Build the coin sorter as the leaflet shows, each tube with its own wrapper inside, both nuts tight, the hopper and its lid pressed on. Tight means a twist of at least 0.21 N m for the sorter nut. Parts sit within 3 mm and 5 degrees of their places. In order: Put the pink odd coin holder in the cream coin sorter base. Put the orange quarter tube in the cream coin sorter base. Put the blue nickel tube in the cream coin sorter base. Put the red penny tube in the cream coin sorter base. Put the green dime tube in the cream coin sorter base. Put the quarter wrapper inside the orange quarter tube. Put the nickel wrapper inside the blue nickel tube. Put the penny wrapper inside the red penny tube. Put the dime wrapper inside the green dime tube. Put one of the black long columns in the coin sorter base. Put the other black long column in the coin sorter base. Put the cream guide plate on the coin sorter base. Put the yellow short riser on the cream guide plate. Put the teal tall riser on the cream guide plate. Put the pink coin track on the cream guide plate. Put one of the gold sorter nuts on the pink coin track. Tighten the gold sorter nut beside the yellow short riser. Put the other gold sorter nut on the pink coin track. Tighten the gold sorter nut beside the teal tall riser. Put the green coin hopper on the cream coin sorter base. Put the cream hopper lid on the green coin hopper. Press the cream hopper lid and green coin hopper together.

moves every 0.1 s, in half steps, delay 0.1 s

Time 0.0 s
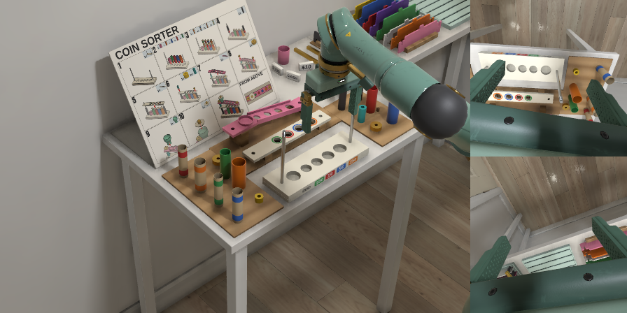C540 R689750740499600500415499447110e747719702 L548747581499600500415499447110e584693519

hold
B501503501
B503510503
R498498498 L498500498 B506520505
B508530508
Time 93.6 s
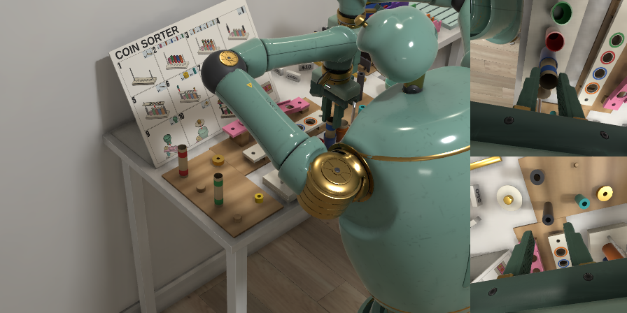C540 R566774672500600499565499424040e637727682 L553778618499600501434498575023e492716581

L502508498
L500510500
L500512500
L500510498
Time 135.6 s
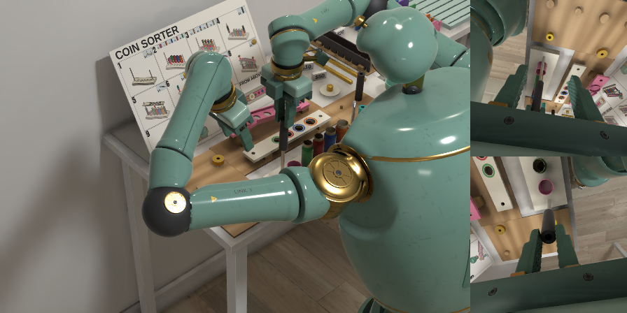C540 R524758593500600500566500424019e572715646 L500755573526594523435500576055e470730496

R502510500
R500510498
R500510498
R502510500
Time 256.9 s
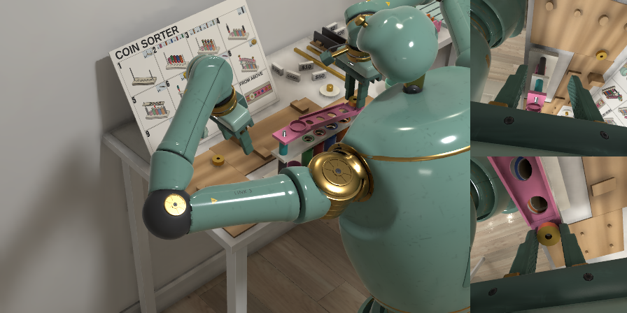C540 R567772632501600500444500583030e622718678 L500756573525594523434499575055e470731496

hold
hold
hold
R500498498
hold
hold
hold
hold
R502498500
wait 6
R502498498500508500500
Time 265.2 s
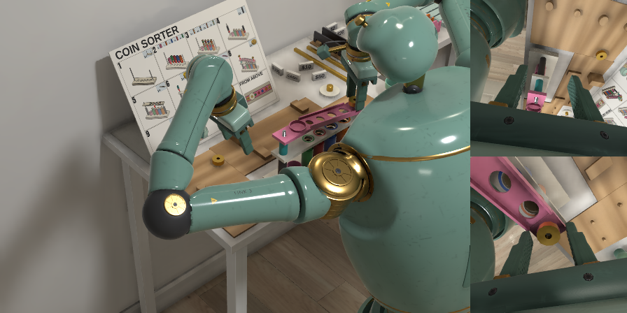C540 R568772632501600500468500595045e622719679 L500756573525594523434499575055e470731496

R502500500500468500500
hold
hold
R500498500
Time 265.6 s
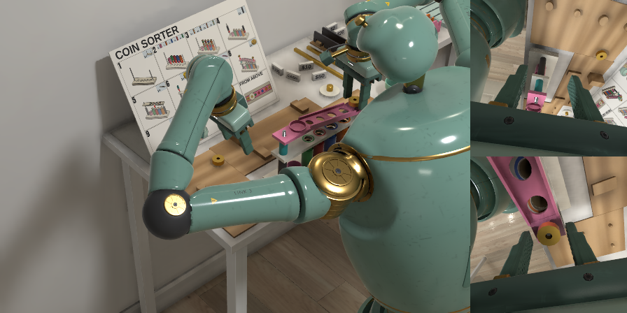C540 R567772632501600500444500583045e622718679 L500756573525594523434499575055e470731496

hold
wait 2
R500500498500500500497
hold
R502500500500500500497
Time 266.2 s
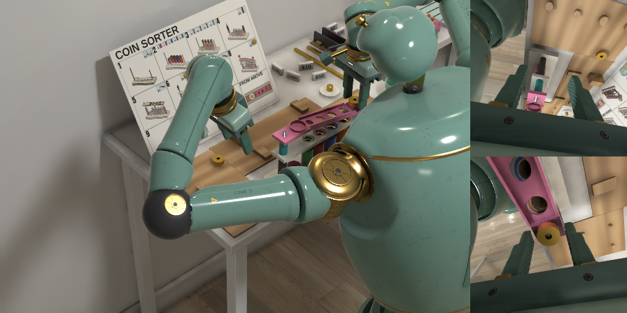C540 R567772632501600500445501583043e622718679 L500756573525594523434499575055e470731496

R502498500
R502498500500500500497
hold
R500500500500500500497
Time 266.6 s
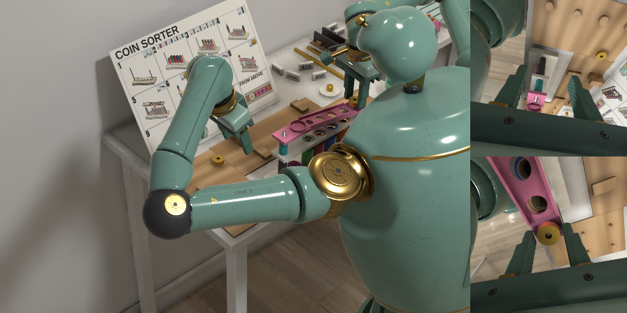C540 R567772632501600500445501583037e622718679 L500756573525594523434499575055e470731496

hold
R500500498502500500497
hold
R502498500500500500497
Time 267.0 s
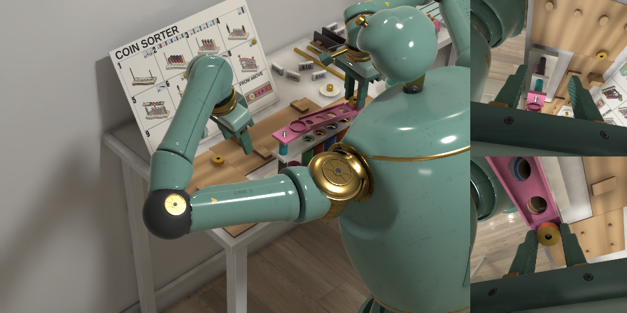C540 R567772632501600501445500583031e622718678 L500756573525594523434499575055e470731496

hold
R502498500500500500497
hold
hold
hold
R502498500500500500497
hold
hold
hold
hold
R500498500
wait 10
R500498498500508500500
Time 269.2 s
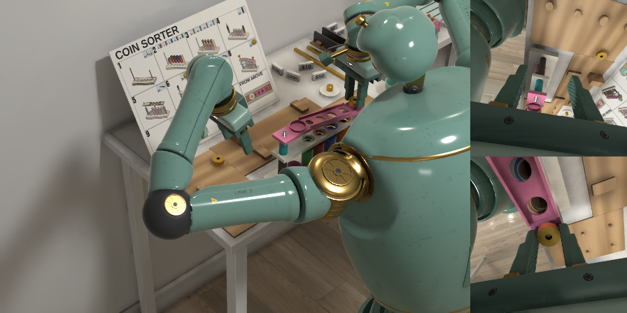C540 R567772632501600500445500583029e622718678 L500756573525594523434499575055e470731496

R500498498500536500500
R500498500500564500500
R500498500500576500500
R500498500500580500500
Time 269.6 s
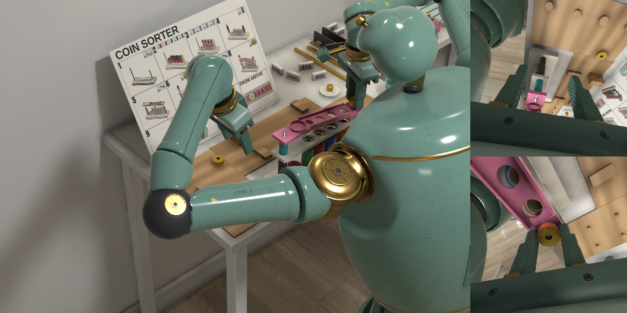C540 R567772632502600500468500595029e621719679 L500756573525594523434499575055e470731496

R502498500500580500500
R502498500502578500500
R502498500502578500500
R500498500500578500500
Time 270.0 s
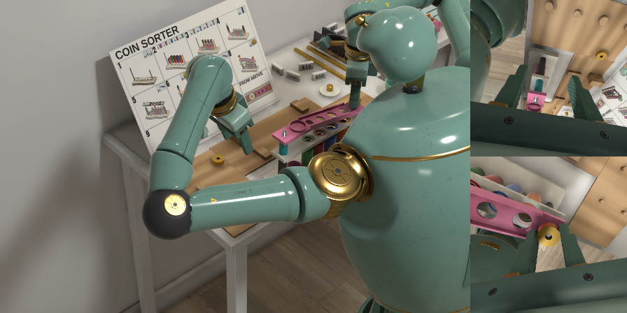C540 R567772632501600500520500598029e621721679 L500756573525594523434499575055e470731496

R500498498500578500500
R500498498500578500500
R502498498500578500500
R502498500500578500500
